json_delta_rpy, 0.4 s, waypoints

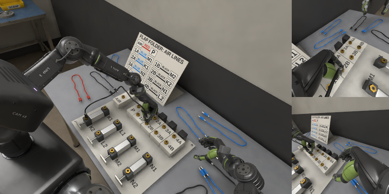R 468 -333 158, -11 67 -73, 99 17 1, 60, tips 15 10 125, 21 84 125, 4 85 125, -12 85 122, -28 87 110. L 503 -47 77, -45 -20 -87, -71 67 21, 0, tips 5 -38 123, 17 -52 125, 7 -45 62, -10 -43 56, -22 -42 51. Base. Camera 15 -362 826, 58 40 -71, 61 -79 6

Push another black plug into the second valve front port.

{"right": {"position": {"x": 0.2, "y": 0.5, "z": 0.0}, "rotation": {"roll": 0.0, "pitch": 0.1, "yaw": 0.0}, "thumb": {"thumb_x": 0.2, "thumb_y": -0.1, "thumb_z": 0.0}, "index": {"index_x": 0.0, "index_y": -0.3, "index_z": 0.0}, "middle": {"middle_x": 0.0, "middle_y": 0.1, "middle_z": 0.0}, "ring": {"ring_x": 0.0, "ring_y": 0.1, "ring_z": 0.0}}, "left": {"position": {"x": 0.1, "y": 0.9, "z": -6.5}, "rotation": {"roll": 0.4, "pitch": -0.2, "yaw": 0.0}, "thumb": {"thumb_x": 13.1, "thumb_y": -31.7, "thumb_z": -15.0}, "index": {"index_x": 5.1, "index_y": 27.6, "index_z": -16.6}, "middle": {"middle_x": 0.0, "middle_y": 0.0, "middle_z": -0.1}, "ring": {"ring_x": -0.3, "ring_y": -0.2, "ring_z": -0.1}, "little": {"little_x": 0.4, "little_y": 0.0, "little_z": 0.2}}}
